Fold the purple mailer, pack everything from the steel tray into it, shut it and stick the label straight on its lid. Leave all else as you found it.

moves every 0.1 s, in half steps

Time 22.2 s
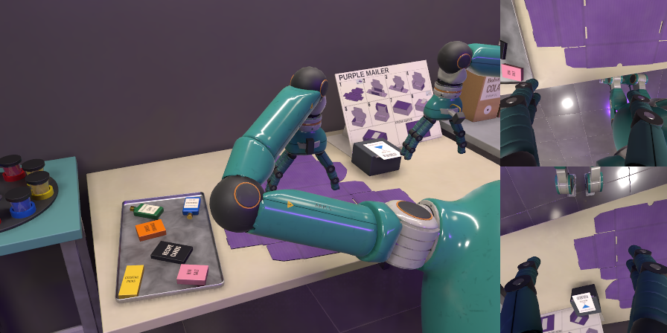C528 R618617496499600500401499485126t500425646i512574647m488574647e691574508 L533622458500600499599500515126t500575645i512426647m488426647e499593398

hold
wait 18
R500494500e495508507 L500496500e495508509
R500482498e488516516 L500482498e487516522
R500466498e482514519 L500466498e484510531
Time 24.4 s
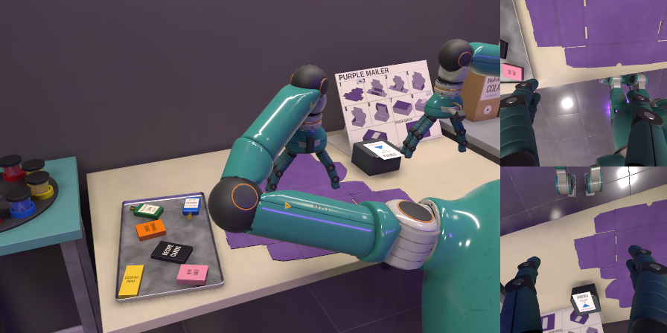C528 R619615496499600500401499485126t500425646i512574647m488574647e690576509 L533620458500600500599500515126t500575645i512426647m488426647e498594400

R500452498502500500500e480504515 L500454500502500500500e491482521
R500446500e481492509 L500448500e501458506
R500454500e486484504 L500454500e502452500
R500460500e490480501 L500458500e502456500
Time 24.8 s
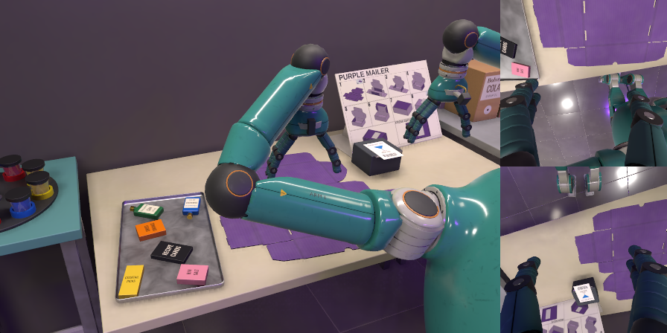C528 R619604496499600501401499485126t500425646i512574647m488574647e686575511 L533610458500600501599500515126t500575645i512426647m488426647e497588403

R498460500e492478501 L500460500e502458500
R500460500e490478499 L500458500e502456500
R500462500e490482499 L500460500e500458500
R500472502e492488501 L500472502498500500500e498466502
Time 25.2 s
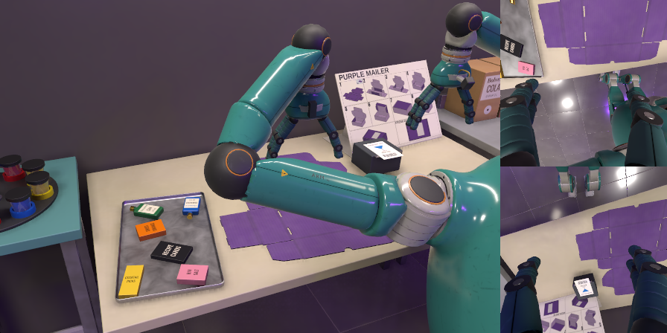C528 R619595496499600501401500485126t500425646i512574647m488574647e684570511 L533601458500600500599500515126t500575645i512426647m488426647e497579403

R498490502498500500500e494502503 Le498480502
Re497512505
hold
L500498500
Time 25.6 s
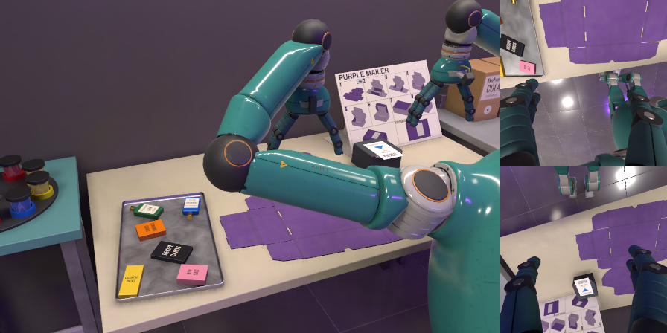C528 R618595496499600500401499485126t500425646i512574647m488574647e683571512 L533600458500600499599500515126t500575645i512426647m488426647e497577403

hold
hold
B499502501
B496507502
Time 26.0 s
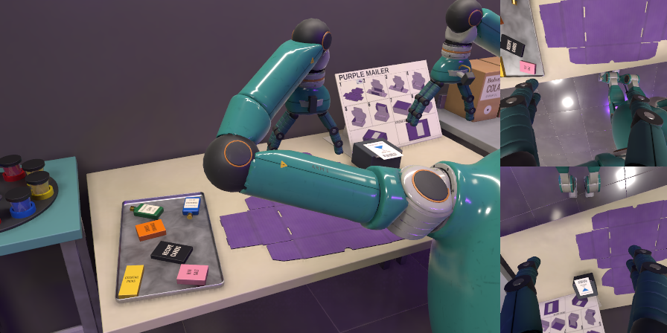C528 R618594496499600500401499485126t500425646i512574647m488574647e683571512 L533599458500600500599500515126t500575645i512426647m488426647e497577403

B492512504
B488518505
B485523507
B482527508
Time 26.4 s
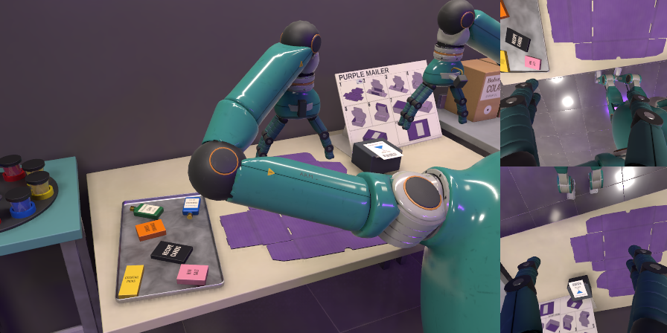C528 R611594490499600500401499484126t500425646i512574647m488574647e675571507 L526599451500600500599500516126t500575645i512426647m488426647e490577395

B480530509
B478532510
B477534511
B476536511
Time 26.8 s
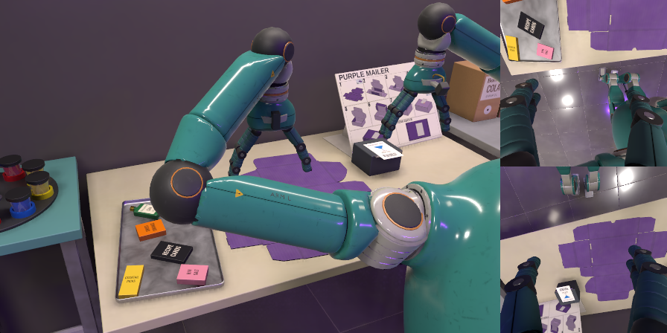C528 R596594478499600500402499481126t500425646i512574647m488574647e660571496 L512599436500600500598500519126t500575645i512426647m488426647e478577379

B476537511
B477536511
B478534510
B479531509
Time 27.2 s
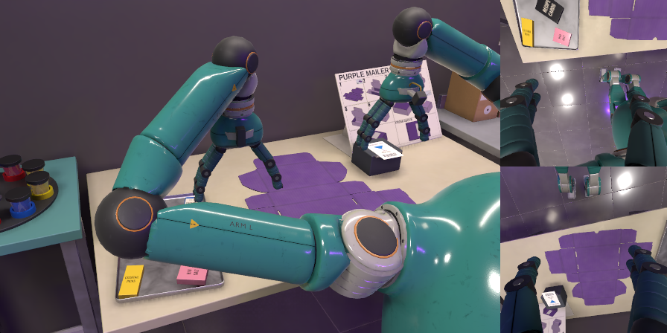C528 R579594464499600500403499478126t500425646i512574647m488574647e643571485 L497599420500600500597500522126t500575645i512426647m488426647e466577362

R502500502 B481528509
B484525508
B487521506
B490515505
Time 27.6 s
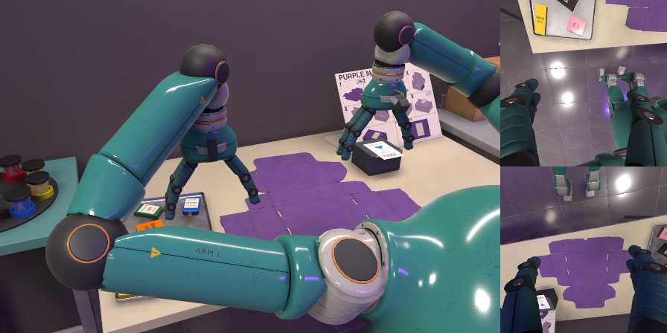C528 R568594454499600500403499475126t500425646i512574647m488574647e631571476 L487599407500600500597500525126t500575645i512426647m488426647e457577349

B493510503
hold
hold
hold
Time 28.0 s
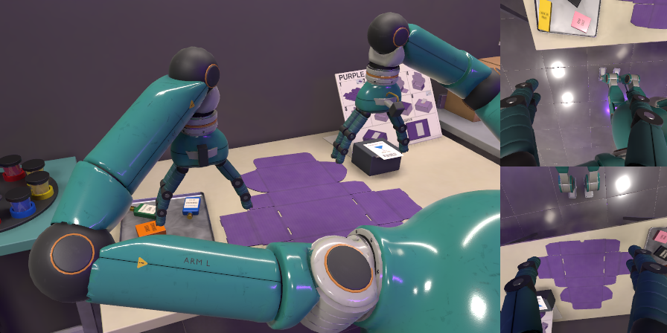C528 R566594451499600500403499475126t500425646i512574647m488574647e628571474 L485599404500600500597500525126t500575645i512426647m488426647e455577346

hold
hold
hold
hold
